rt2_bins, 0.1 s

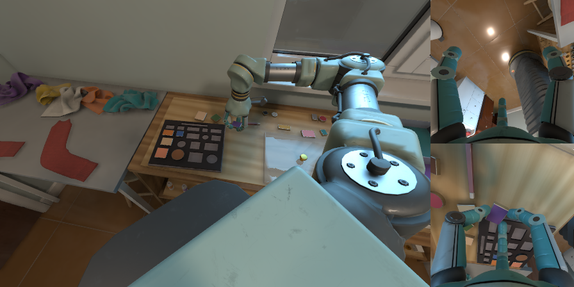R 421 -367 83, 0 -1 -100, -54 84 -1, 29, tips 0 -32 147, 15 10 147, -15 9 147. L 426 510 343, -1 0 -100, 70 -71 0, 142, tips 0 82 147, 71 -41 147, -71 -41 147. Base. Head -34 54. Camera 85 -40 599, 48 -32 -81, -56 -83 0

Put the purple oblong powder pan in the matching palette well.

0 131 141 123 128 128 139 229 128 128 128 128 128 128 128 128 128 128 128 128 128 128 128 0 128 128 128 128 128 128 128 128 128 128 128 128 128 128
